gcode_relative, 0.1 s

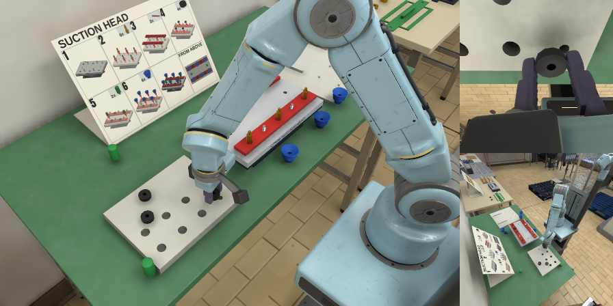R 418 225 57, 0 0 -100, 20 -98 0, 29. Base. Camera 31 583 769, 46 -50 -73, -74 -67 0

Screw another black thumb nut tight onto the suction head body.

G91 G1 X-0.3 Y-0.5 Z15.5 A0.1 B-0.1 C7.1 S0.0
